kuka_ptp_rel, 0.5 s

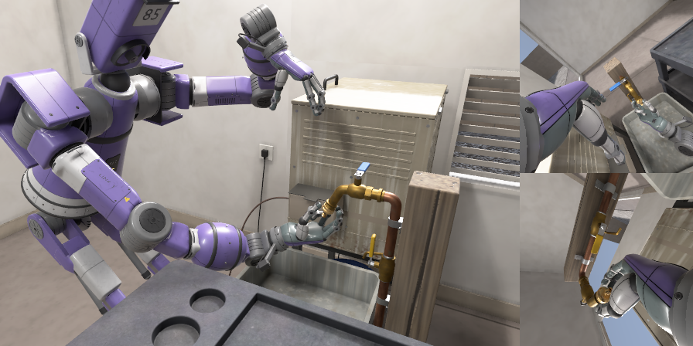R joints 77 -1 -81 47 -101 -60 -18, 634 51 881, 42 -1 91, 75 56 -35, 38, tips 15 20 125, 24 73 126, 6 73 125, -10 40 66. L joints 115 41 -40 113 64 -115 51, 508 132 1096, 1 4 -100, -100 0 -1, 96, tips 15 12 123, 21 -106 124, 4 -106 125, -13 -107 122. Torso joints 326. Camera 858 -732 1296, -42 82 -37, 89 46 1

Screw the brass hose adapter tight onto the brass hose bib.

R: PTP_REL {A1 0.41, A2 -16.09, A3 2.03, A4 -19.77, A5 18.19, A6 -14.66, A7 -41.74}
R: GRIP(25.4)
R: SET_thumb({thumb_x -0.5, thumb_y 6.4, thumb_z 0.0})
R: SET_index({index_x 0.0, index_y -7.3, index_z 0.0})
R: SET_middle({middle_x 0.0, middle_y -5.1, middle_z 0.0})
L: PTP_REL {A1 -0.06, A2 0.03, A3 -0.03, A4 0.04, A5 -0.04, A6 0.01, A7 0.01}
SET_torso({t1 0.9})
